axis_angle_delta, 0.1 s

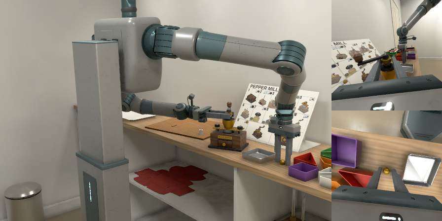R 505 -446 15, 0 0 -100, 2 100 0, 40. L 516 -129 159, 41 -91 0, -91 -41 0, 40. Base. Camera -842 -1400 607, 59 78 -22, 79 -61 -3

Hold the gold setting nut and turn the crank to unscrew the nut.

right position: 0.1 0.0 2.5; rotation: -0.56 -0.82 -0.05 0.1
left position: 0.1 0.1 -0.1; rotation: -0.43 -0.84 0.34 0.1
base: 0.0 0.0 0.0
